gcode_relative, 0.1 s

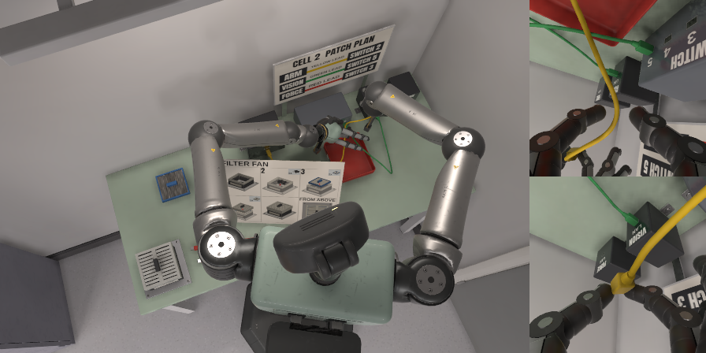R 711 -189 227, 47 -28 -84, 38 92 -10, 8, tips 0 -13 143, 23 77 145, 0 13 145, -23 88 141. L 650 -61 161, 54 -56 -63, 64 76 -13, 22, tips 0 20 145, 23 -103 129, 0 -19 147, -23 -102 129. Base. Camera -82 80 1620, 32 8 -94, 14 -99 -3

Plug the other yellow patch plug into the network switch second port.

T1 G91 G1 X0.0 Y0.0 Z0.0 A0.0 B0.0 C0.0 S0.0
T2 G91 G1 X0.5 Y-0.3 Z-0.5 A0.0 B0.0 C0.0 S21.8
